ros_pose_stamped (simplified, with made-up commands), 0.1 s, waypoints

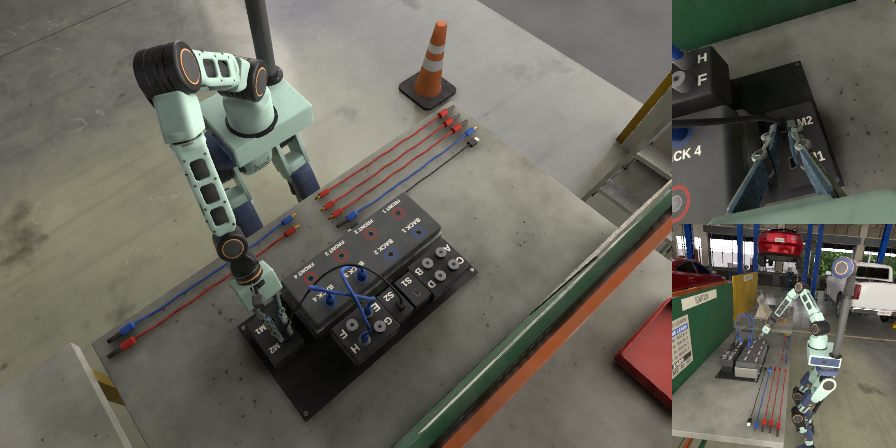R 546 -282 88, 54 -2 -84, -1 -100 2, 14. Base. Camera 881 -370 1161, -39 31 -87, 63 78 -1
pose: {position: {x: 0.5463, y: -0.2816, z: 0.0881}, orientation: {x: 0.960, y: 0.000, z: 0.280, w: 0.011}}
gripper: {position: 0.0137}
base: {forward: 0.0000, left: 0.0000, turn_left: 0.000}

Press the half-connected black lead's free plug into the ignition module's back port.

pose: {position: {x: 0.5453, y: -0.2821, z: 0.0906}, orientation: {x: 0.959, y: 0.001, z: 0.283, w: 0.012}}
gripper: {position: 0.0069}
base: {forward: 0.0001, left: -0.0002, turn_left: 0.000}
